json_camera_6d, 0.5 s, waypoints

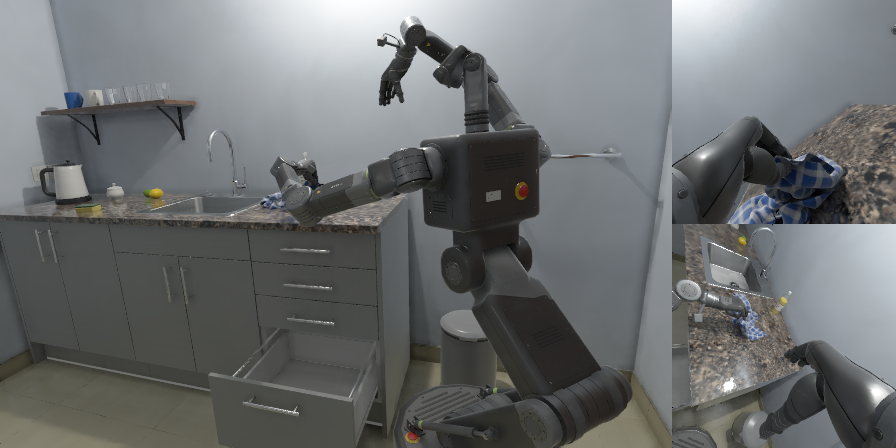R 189 -419 1339, 6 97 24, -43 -19 88, 96, tips 15 -12 123, 21 106 124, 4 106 125, -13 107 122, -28 104 102. L -84 -178 1612, 34 56 76, -29 83 -48, 0, tips 9 -38 124, 17 -51 126, 2 -51 127, -13 -47 121, -28 -49 110. Camera 1250, -6 -97 -24
{"right": {"position": [0.189, -0.419, 1.339], "rotation": [-0.900, 0.159, -0.407, -0.432, -0.192, 0.881], "gripper": 0.096, "thumb": [0.015, -0.012, 0.123], "index": [0.021, 0.106, 0.124], "middle": [0.004, 0.106, 0.125], "ring": [-0.013, 0.107, 0.122], "little": [-0.028, 0.104, 0.102]}, "left": {"position": [-0.084, -0.178, 1.612], "rotation": [0.896, 0.058, -0.441, -0.291, 0.826, -0.482], "gripper": 0.000, "thumb": [0.009, -0.038, 0.124], "index": [0.017, -0.051, 0.126], "middle": [0.002, -0.051, 0.127], "ring": [-0.013, -0.047, 0.121], "little": [-0.028, -0.049, 0.110]}}

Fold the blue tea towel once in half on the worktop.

{"right": {"position": [0.189, -0.419, 1.339], "rotation": [-0.900, 0.159, -0.407, -0.432, -0.193, 0.881], "gripper": 0.096, "thumb": [0.015, -0.012, 0.123], "index": [0.021, 0.106, 0.124], "middle": [0.004, 0.106, 0.125], "ring": [-0.013, 0.107, 0.122], "little": [-0.028, 0.104, 0.102]}, "left": {"position": [-0.085, -0.212, 1.595], "rotation": [0.906, 0.055, -0.420, -0.269, 0.842, -0.469], "gripper": 0.000, "thumb": [0.017, -0.063, 0.115], "index": [0.019, -0.036, 0.120], "middle": [0.004, -0.042, 0.122], "ring": [-0.013, -0.047, 0.122], "little": [-0.028, -0.050, 0.110]}}
